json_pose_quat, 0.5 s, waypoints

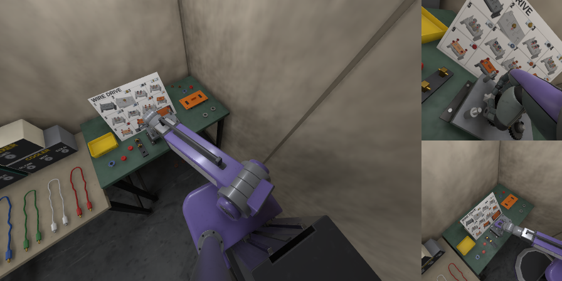R 651 222 85, 0 0 -100, 99 12 0, 0, tips 18 36 104, 19 59 104, 7 32 70, -7 29 64, -17 31 56. Base. Camera 15 141 826, 45 -23 -86, -46 -89 0
{"arm": {"position": [0.651, 0.222, 0.085], "rotation": [0.001, -0.664, -0.748, 0.000], "gripper": 0.000, "thumb": [0.018, 0.036, 0.104], "index": [0.019, 0.059, 0.104], "middle": [0.007, 0.032, 0.070], "ring": [-0.007, 0.029, 0.064], "little": [-0.017, 0.031, 0.056]}, "base": [0.000, 0.000, 0.000]}

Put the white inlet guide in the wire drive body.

{"arm": {"position": [0.651, 0.222, 0.097], "rotation": [0.000, -0.663, -0.748, 0.000], "gripper": 0.009, "thumb": [0.018, 0.027, 0.106], "index": [0.018, 0.068, 0.105], "middle": [0.007, 0.034, 0.081], "ring": [-0.008, 0.029, 0.071], "little": [-0.017, 0.031, 0.061]}}
